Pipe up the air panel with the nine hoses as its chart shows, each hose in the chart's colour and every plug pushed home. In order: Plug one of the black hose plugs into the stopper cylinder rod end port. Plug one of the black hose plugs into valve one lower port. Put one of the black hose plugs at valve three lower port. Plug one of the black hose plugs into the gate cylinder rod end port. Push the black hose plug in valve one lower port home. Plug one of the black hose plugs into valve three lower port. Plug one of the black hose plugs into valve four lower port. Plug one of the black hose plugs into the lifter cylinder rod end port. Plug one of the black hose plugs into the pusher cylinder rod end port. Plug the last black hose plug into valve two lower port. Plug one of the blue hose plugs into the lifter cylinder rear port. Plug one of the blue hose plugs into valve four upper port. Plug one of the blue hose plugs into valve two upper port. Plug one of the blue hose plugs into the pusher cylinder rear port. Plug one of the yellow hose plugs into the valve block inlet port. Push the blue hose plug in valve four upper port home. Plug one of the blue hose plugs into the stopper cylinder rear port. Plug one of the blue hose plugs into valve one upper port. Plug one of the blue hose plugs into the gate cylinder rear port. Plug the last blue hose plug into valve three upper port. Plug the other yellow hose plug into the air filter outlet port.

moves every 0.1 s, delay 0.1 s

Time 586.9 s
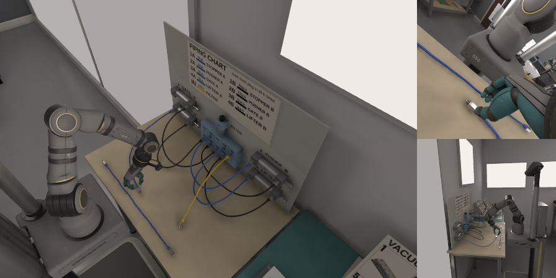C549 R426753412505600501416505446020t513523604i518556606m504556606e390653407

hold
R501503500500501500500
R501507501500502500500
R501512501500503500500
R501515501500503500500
R501515500
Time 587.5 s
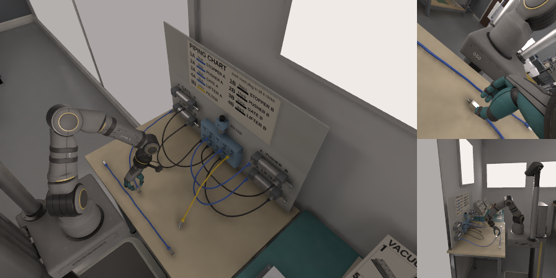C549 R426756412505600501414505448020t513523604i518556606m504556606e391655409

R500513500
R500511500
R500510500
R501508500
R501506499
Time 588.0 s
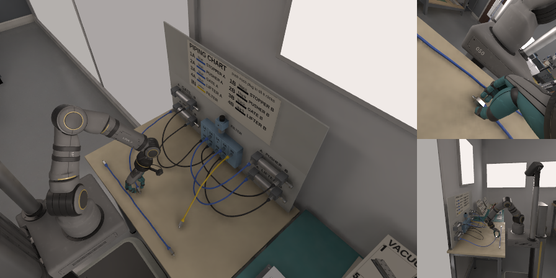C549 R426761412505600501414505449020t513523604i518556606m504556606e392657412

hold
Rm500501500
Rt500503500i500496500m500497500
Rt500505500i500494500m500495500
Rt500505500
Rt500505500i500493500m500495500
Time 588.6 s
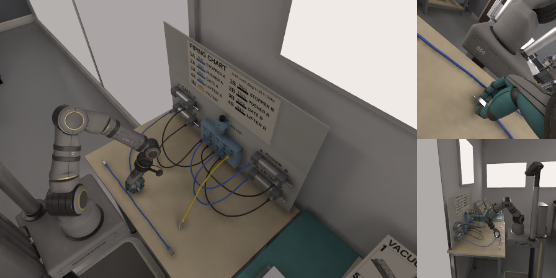C549 R426761412505600500414504449016t513525605i518554606m504553605e393658413

Rt500500499i500492499m500499500
Rt500501500i500494499
Rt500507498i500493497m500498498
R503503501501500500500t501513496i499491496m500496498
Rt502516495i499490496m500495498
